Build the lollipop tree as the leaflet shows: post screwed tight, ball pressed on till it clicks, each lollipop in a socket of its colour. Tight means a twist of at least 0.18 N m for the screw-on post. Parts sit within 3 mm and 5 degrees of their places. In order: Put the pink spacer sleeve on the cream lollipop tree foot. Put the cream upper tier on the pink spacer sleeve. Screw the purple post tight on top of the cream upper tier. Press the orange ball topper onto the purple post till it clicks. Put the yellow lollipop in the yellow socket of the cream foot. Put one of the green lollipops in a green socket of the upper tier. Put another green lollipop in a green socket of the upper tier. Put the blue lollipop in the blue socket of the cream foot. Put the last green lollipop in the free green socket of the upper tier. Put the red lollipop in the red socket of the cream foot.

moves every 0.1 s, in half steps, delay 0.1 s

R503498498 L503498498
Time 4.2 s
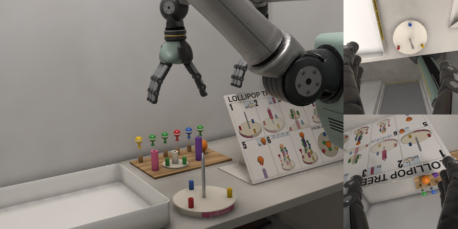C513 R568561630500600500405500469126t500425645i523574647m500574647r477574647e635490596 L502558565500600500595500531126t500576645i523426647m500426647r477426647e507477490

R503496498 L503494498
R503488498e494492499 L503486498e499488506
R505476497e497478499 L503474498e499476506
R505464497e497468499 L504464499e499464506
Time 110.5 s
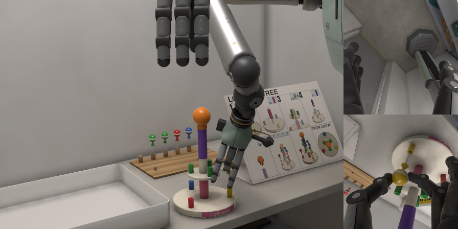C513 R536608557482590540466533412020t500480644i523578645m500517646r477578645e524489570 L506512408501600500515500599126t500576645i523426647m500426647r477426647e575431378

R501516501
R503508500t500510497
hold
hold
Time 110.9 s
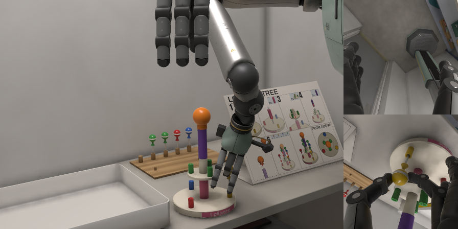C513 R536610557482590540466533412020t500479645i523578645m500517646r477578645e524491570 L506512408501600500515500599126t500576645i523426647m500426647r477426647e575431378

Rm500485494
hold
R501500501t500510497
Rt500505498m500492497
R503500503500498500500t500501500m500499500
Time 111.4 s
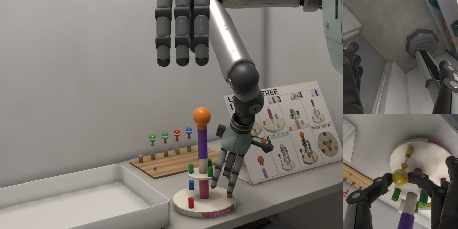C513 R536611557482590540466533412020t500479645i523578645m500517646r477578645e524491570 L506512408501600500515500599126t500576645i523426647m500426647r477426647e575431378

Rt500499500m500501500
R503498500
Rt500499500m500501500
Rt500499500
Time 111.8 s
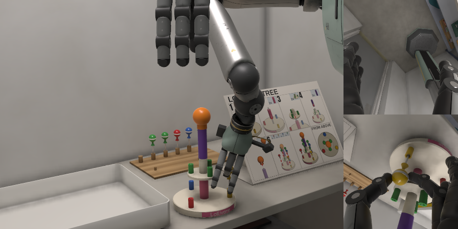C513 R536610557482590540467533411024t500478645i523578645m500519646r477578645e524491570 L506512408501600500515500599126t500576645i523426647m500426647r477426647e575431378

R504496501t500495500i500502499m500505500r500502499
R508490497500502500500t500491500i500513493m500509500r500512494
R521486490t500489500i500516491m500512500r500514492
R537484483t500488500i500515491m500512500r500514492e494500466
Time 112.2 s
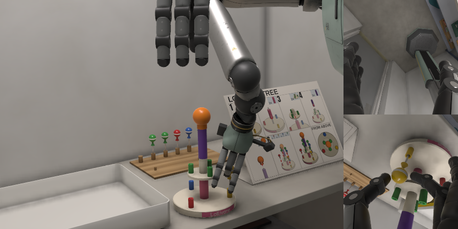C513 R538609556482590540467533412039t500471645i523588640m500527647r477587640e524491568 L506512408501600500515500599126t500576645i523426647m500426647r477426647e575431378

R541472495t500492500i500512491r500513491e497488477
R528452525i500508493m500505500r500511492e506464517
R512444559e516442561
R499448586500498500500
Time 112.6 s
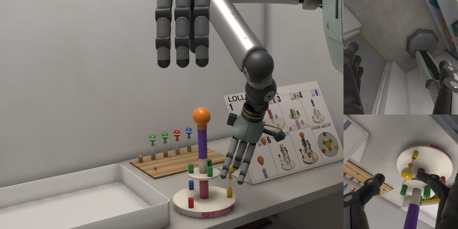C513 R543600560482590540467533412054t500463645i523597634m500535647r477601631e525483571 L506512407501600500515500599126t500576645i523426647m500426647r477426647e575432378

R494462600501498501500
R492478605r500501499
R478490599501498501500e570478631
R458498591e585496634
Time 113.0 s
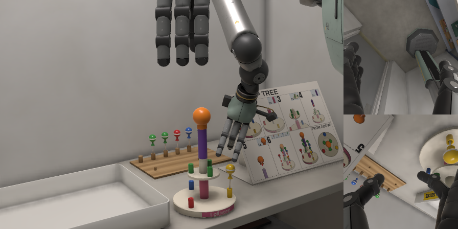C513 R540594582481589541468533411055t500463645i523596634m500536647r477601631e537475598 L506512408501600500515500599126t500576645i523426647m500426647r477426647e575432378

R441504585r500502498e594522629
R431508584501498501500e597544615
R430512583e588554590
R431512581501498501500e574554564
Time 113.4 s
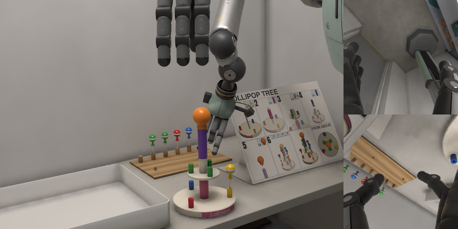C513 R525596601480589541468534411055t500463645i523596634m500536647r477601631e558482623 L506512408500600500515500599126t500576645i523426647m500426647r477426647e575431378

R431510578e561548546
R430508577501498501500e545542531
R431508575e531532517
R433508574501496504500e517522511
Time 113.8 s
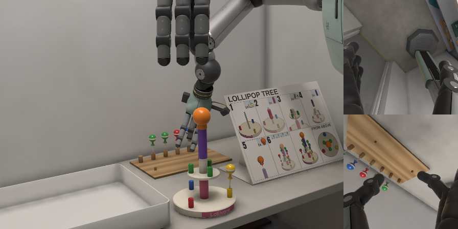C513 R510599618480589541469534411055t500463645i523596634m500536647r477601631e568491630 L506512408500600500515500599126t500576645i523426647m500426647r477426647e575431378

R430510574e506522506
R430510574
R430510574501498501500
R428508576
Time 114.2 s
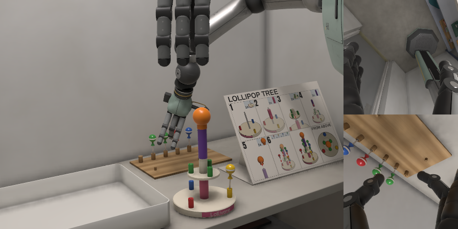C513 R495601636478588542470535411055t500463645i523596634m500536647r477601631e567495630 L506512408500600500515500599126t500576645i523426647m500426647r477426647e575431378

R433512571501498501500
R441514563
R457516547500498503500
R476520530
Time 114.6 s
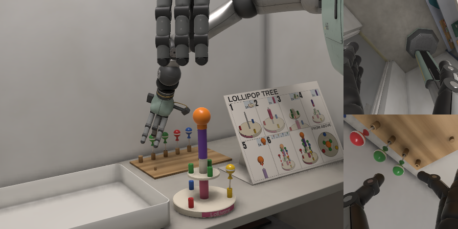C513 R481605650478588542471535411055t500463645i523596634m500536647r477601631e560499625 L506512408500600500515500599126t500576645i523426647m500426647r477426647e575431378

R492518514
R499508504
hold
hold
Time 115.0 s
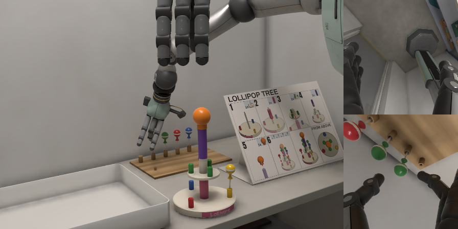C513 R480608652477588542471535411055t500463645i523596634m500536647r477601631e558501624 L506512408500600500515500599126t500576645i523426647m500426647r477426647e575431378

R500508503t500502500i500506495m500498500r500502498
R496518507t500505500m500495500
R494520509t500509500m500491500
R494518509t500511500m500489500
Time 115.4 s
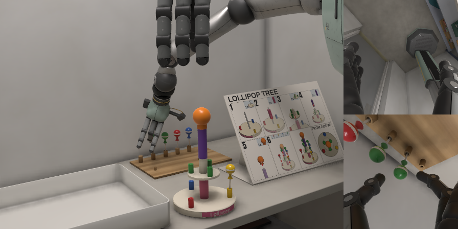C513 R479611654477588542471535411047t500467645i523601630m500531647r477600631e557503622 L506512408500600500515500599126t500576645i523426647m500426647r477426647e575431378

R499516507t500512500m500489500
R500512506t500503500m500498500
Rt500509497i500499501m500488496r500501499
Rt500502500i500500499m500498500r500502498
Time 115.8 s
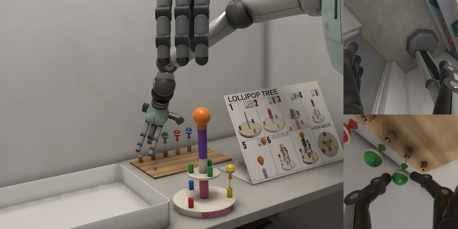C513 R478614655477588542471535411028t500476645i523602630m500522646r477600632e556506621 L506512408500600500515500599126t500576645i523426647m500426647r477426647e575431378

R501498499t500505500m500497501
Rt500505499i500501499m500493499
R501496499t500515494i500499500m500476490r500499500
R503488500t500524488i500497502m500464479r500497503
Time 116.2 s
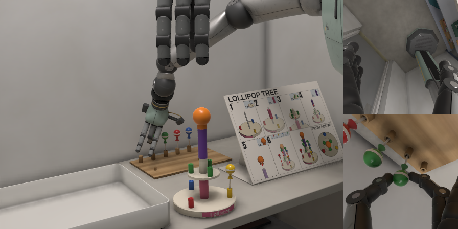C513 R478614655477588542471535411021t500479644i523599633m500518646r477599633e556506621 L506512408501600500515500599126t500576645i523426647m500426647r477426647e575431378

R503474500t500521490i500494504m500469483r500495504
R501458499t500521491i500495503m500470485r500495504e503474506
R503448494t500520492i500498502r500495504e504464507
R507446470500504500500r500496503
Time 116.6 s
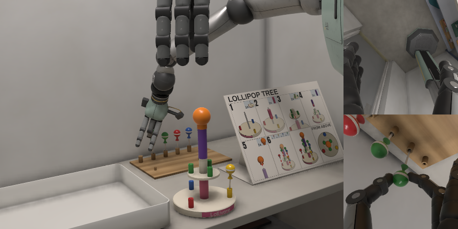C513 R478606655477588542471535411019t500480644i523588641m500517645r477592638e557500623 L506512408501600500515500599126t500576645i523426647m500426647r477426647e575431378

R511450441500506500500i500501499m500471486r500497502
R513460415500512500500
R516468401500516500500t500519493i500498501m500472487
R516472392500518497500i500496502r500498501
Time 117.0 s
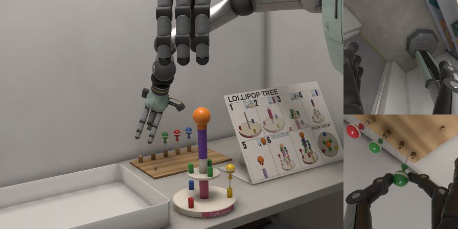C513 R481597638480588543463534413019t500480644i523588640m500517645r477589640e557495623 L506512408501600500515500599126t500576645i523426647m500426647r477426647e575431378

R518474394500518497500e457492466
R518476394500518500500t500517493i500495502m500474488r500498501e456490459
R518476394499520499500i500495502m500475489r500497502e449482452 Le494498503
R516474395499520499500t500516494i500495502m500476490r500497502e443466438
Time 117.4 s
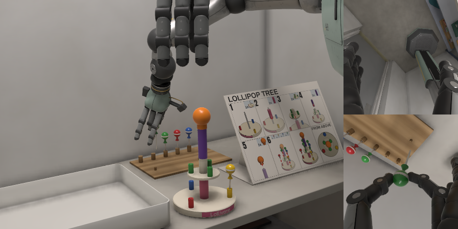C513 R484592615486588545452534419019t500480644i523582643m500518646r477587641e548492616 L506512408501600500515500599126t500576645i523426647m500426647r477426647e575432378

R516474392499518499500t500515494i500495502m500477490e439452426
R518474391499518499500r500499500e440446416
R520472394500520500500t500514495m500478491e446450410
R518472394500520500500e453450406
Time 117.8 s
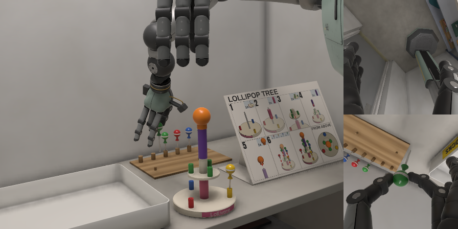C513 R487586591492588546441533427020t500480644i523578645m500518646r477584643e536481599 L506512408500600500515500599126t500576645i523426647m500426647r477426647e575431378

R519476395499518499500m500479491r500497501e460454401
R518476397499518499500r500496502e467452394
R519478398499518499500e474462398
R523484397497518500500t500513495r500496502e481474403
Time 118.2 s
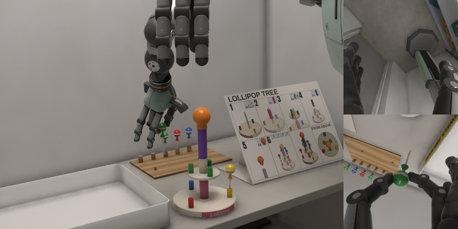C513 R491581568499588547432534435020t500480644i523578645m500518646r477581644e529471577 L506512408501600500515500599126t500576645i523426647m500426647r477426647e575431378

R527488395497518500500e485486410
R536494398500518500500e491488410
R543498405500518500500e494496421
R562500417497518500500e499492438
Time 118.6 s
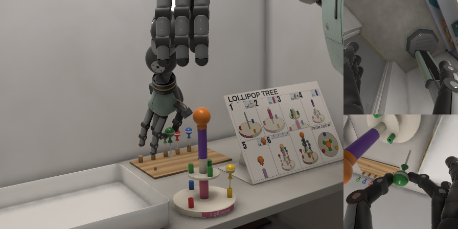C513 R498580545505589546423533445020t500480644i523578645m500518646r477578645e526468558 L506512408501600500515500599126t500576645i523426647m500426647r477426647e575431378

R579500440497518500500e503490466
R588496485500518500500e503490508
R586492526499518499500e505490547
R566496556497516500500e508490564
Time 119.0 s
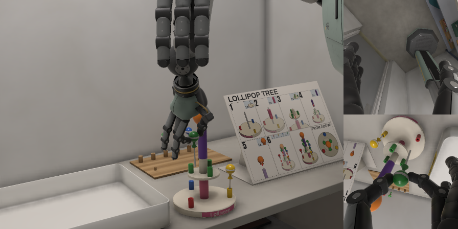C513 R516579539511589545416533456020t500480644i523578645m500518646r477578645e527465558 L506512408501600500515500599126t500576645i523426647m500426647r477426647e575431378

R542504566497512500500
R519514549
R504518527
R500512511501500499500
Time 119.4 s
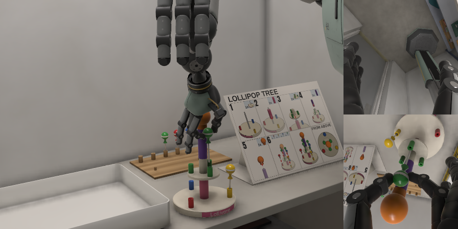C513 R521582550513589543414532460020t500480644i523578645m500518646r477578645e528465568 L506512408501600500515500599126t500576645i523426647m500426647r477426647e575431378

hold
hold
hold
hold
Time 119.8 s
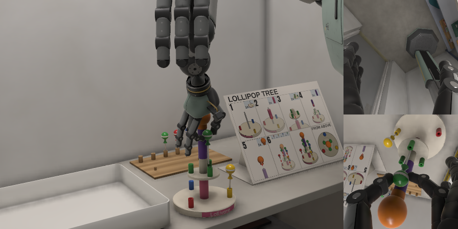C513 R521583549514589543414533460020t500480644i523578645m500518646r477578645e528466568 L506512408501600500515500599126t500576645i523426647m500426647r477426647e575431378

hold
hold
R501500504
hold
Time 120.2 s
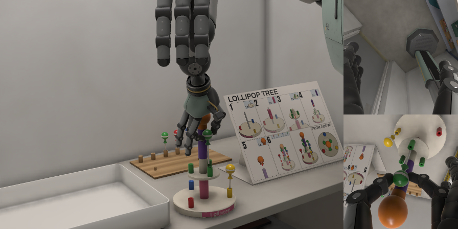C513 R521583550514589543414533460020t500480644i523578645m500518646r477578645e528466568 L506512408501600500515500599126t500576645i523426647m500426647r477426647e575431378

hold
hold
R504502501503500500500
R506506500
R504506499504500501500
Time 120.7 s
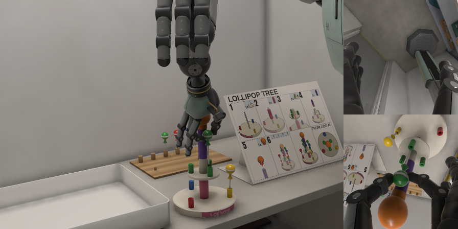C513 R521584550514589544414533460020t500480644i523578645m500518646r477578645e528467567 L506512408500600500515500599126t500576645i523426647m500426647r477426647e575431378

R503506500504500501500
hold
R503502503
R503504503500500500500
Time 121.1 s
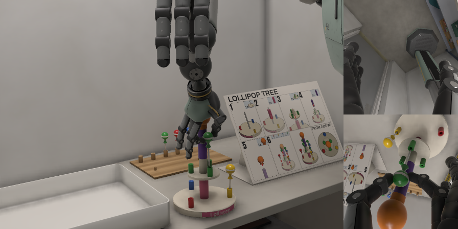C513 R521585550514588546414534461020t500480644i523578645m500518646r477578645e527468566 L506512408501600500515500599126t500576645i523426647m500426647r477426647e575431378

R503508503
R504510501
R504512501
R501516501
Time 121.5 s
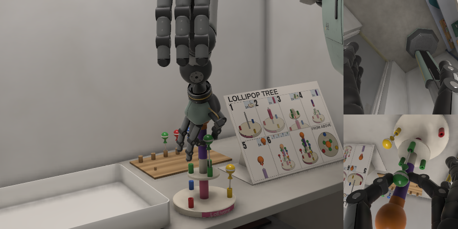C513 R521587550514588546414534461020t500480644i523578645m500518646r477578645e526470565 L506512408501600500515500599126t500576645i523426647m500426647r477426647e575431378

R501520501
R503520503
R503516503
R503510503
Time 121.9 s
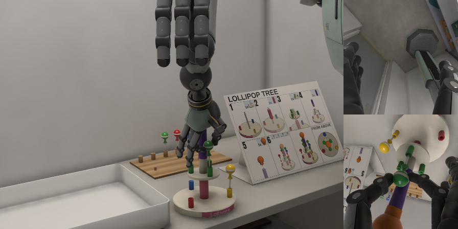C513 R521591550514588546414534461020t500480644i523578645m500518646r477578645e525473564 L506512408501600500515500599126t500576645i523426647m500426647r477426647e575431378

hold
hold
R504488501
R504476501
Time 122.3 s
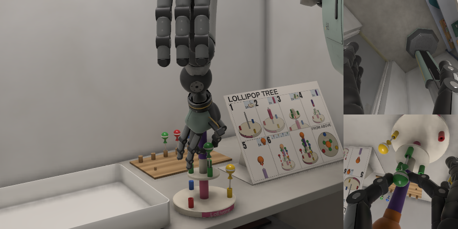C513 R521591550514588546414534461020t500480644i523578645m500518646r477578645e525473565 L506512408501600500515500599126t500576645i523426647m500426647r477426647e575431378

R503470500
R501470501
R503472503e507476499
R504476501
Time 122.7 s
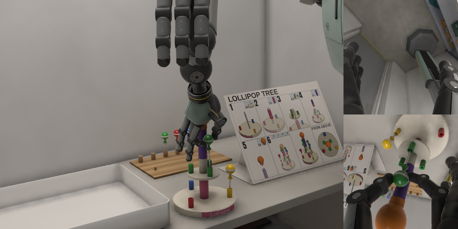C513 R521585550514588546414534461020t500480644i523578645m500518646r477578645e527468566 L506512408501600500515500599126t500576645i523426647m500426647r477426647e575432378

R504486501
hold
hold
R501504501
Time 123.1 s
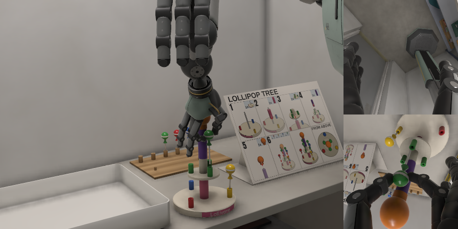C513 R521583550514588546414534461020t500480644i523578645m500518646r477578645e527467566 L506512408501600500515500599126t500576645i523426647m500426647r477426647e575432378

R500506500501500499500
R500506500
R501504501
R503504503
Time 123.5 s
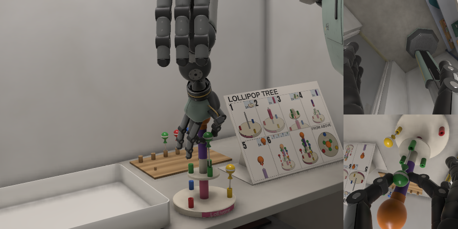C513 R521584550514587547415535461020t500480644i523578645m500518646r477578645e527468565 L506512408501600500515500599126t500576645i523426647m500426647r477426647e575432378

R503506503
R503510503
R504514501
R503518503
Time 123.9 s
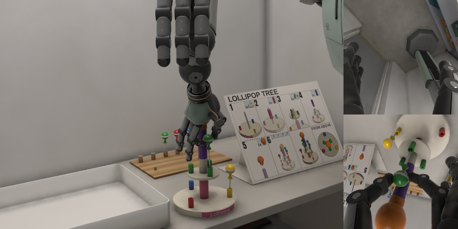C513 R521587550514587547415535461020t500480644i523578645m500518646r477578645e526470564 L506512408500600500515500599126t500576645i523426647m500426647r477426647e575432378

R503520503
R503520503
R503516503
R503508503
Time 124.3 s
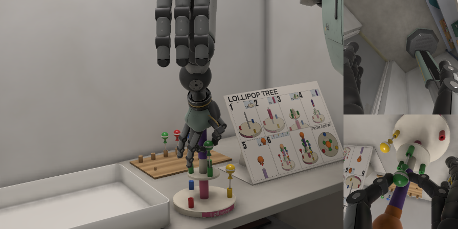C513 R521591550514587547415535461020t500480644i523578645m500518646r477578645e525473564 L506512408501600500515500599126t500576645i523426647m500426647r477426647e575432378

hold
hold
R501488501t500514495m500480492
R501478501
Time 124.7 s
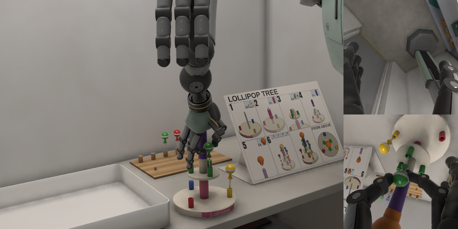C513 R521591550514587547415535461020t500480644i523578645m500518646r477578645e525473564 L506512408501600500515500599126t500576645i523426647m500426647r477426647e575432378

R504472501
R504470501
R503472503
R503478503
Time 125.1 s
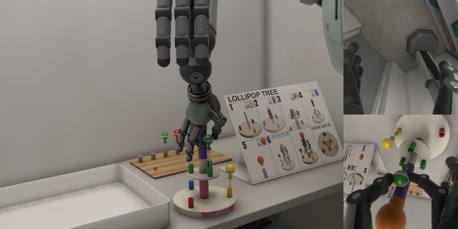C513 R521585550514587547415535461020t500480644i523578645m500518646r477578645e527469566 L506512408501600500515500599126t500576645i523426647m500426647r477426647e575432378

R503486503
hold
hold
hold
hold
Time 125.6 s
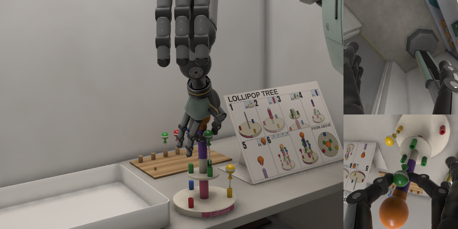C513 R521583550514587547415535461020t500480644i523578645m500518646r477578645e527467566 L506512408501600500515500599126t500576645i523426647m500426647r477426647e575432378

hold
R503500500
hold
R503498500
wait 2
R503504500501500501500e499500490
R503508500e497502489
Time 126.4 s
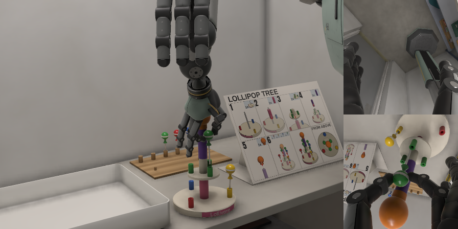C513 R521584550514587547414535461020t500480644i523578645m500518646r477578645e527468565 L506512408501600500515500599126t500576645i523426647m500426647r477426647e575432378

R501506501
R501504501
R503504503
R503506503
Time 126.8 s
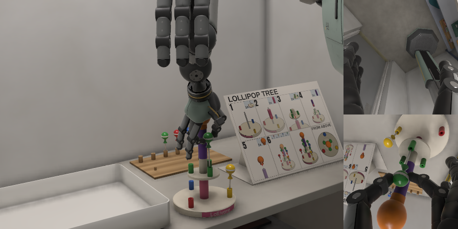C513 R521585549514587547414535462020t500480644i523578645m500518646r477578645e527468564 L506512408501600500515500599126t500576645i523426647m500426647r477426647e575431378

R503510503
R503512503
R503516503
R503520503
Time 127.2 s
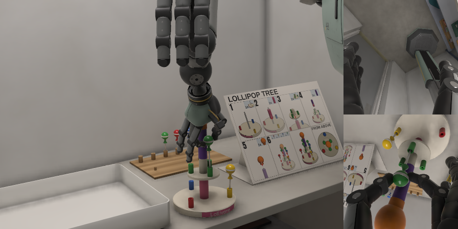C513 R521588550514587547414535462020t500480644i523578645m500518646r477578645e526471564 L506512408501600500515500599126t500576645i523426647m500426647r477426647e575431378

R504520501
R504518501
hold
R503502503
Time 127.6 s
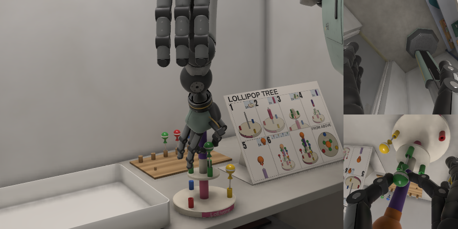C513 R521592550514587547414535462020t500480644i523578645m500518646r477578645e525474563 L506512408501600500515500599126t500576645i523426647m500426647r477426647e575431378

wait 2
Rt500507498m500490497
Rt500500499m500499500
Rt500499500m500501500
hold
Rt500499500
R503498500i500502499m500501500r500502499
R503494494t500495500i500503499m500505500r500503499
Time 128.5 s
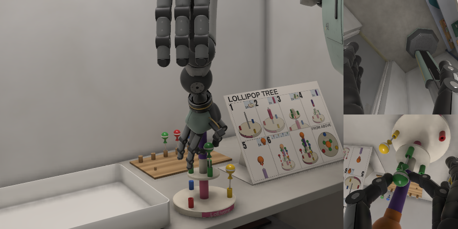C513 R521592550514587547414535462024t500478644i523578645m500520646r477578645e525474563 L506512408501600500515500599126t500576645i523426647m500426647r477426647e575431378

R503486489t500490500i500514493m500510500r500513493
R501472476t500488500i500517491m500512500r500516490
R498460462t500488500i500515490m500512500r500516489
R484448453499490501500i500511492r500511492e510460456
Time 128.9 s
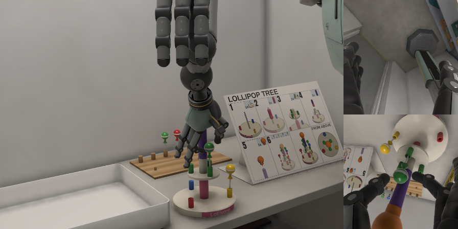C513 R521587545514587547414534462044t500469645i523592638m500530646r477591638e525471560 L506512408501600500515500599126t500576645i523426647m500426647r477426647e575431378

R463440452499478501500i500508494m500504500r500508494e519436438
R440442467499470501500r500505496e522440443
R426452489499466501500i500502498e518458467
R422470525499464501500i500502498r500501499e510476504
